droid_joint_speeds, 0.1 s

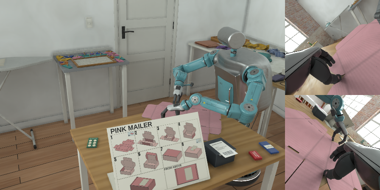R joints 75 29 -68 111 47 -56 24, 541 18 22, 14 20 -97, 58 78 24, 42, tips 15 18 124, 21 75 125, 4 75 125. L joints 74 46 -58 96 53 -50 20, 670 195 23, 22 -11 -97, -87 43 -25, 41, tips 16 -19 124, 21 -75 125, 4 -75 126. Torso joints 149. Base. Camera 1214 1473 801, -26 -88 -41, -96 28 1

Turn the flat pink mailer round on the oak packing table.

[0.09, -0.26, -0.05, -0.30, 0.11, 0.05, -0.16, 0.57, 0.000, 0.000, 0.000, 0.000, 0.000, 0.000, 0.000, 0.000, 0.000, -0.05, 0.47, -0.10, 0.34, -0.04, 0.10, 0.33, 0.55, 0.000, 0.000, 0.000, 0.000, 0.000, 0.000, 0.000, 0.000, 0.000, 0.002, 0.000, 0.000, 0.00]
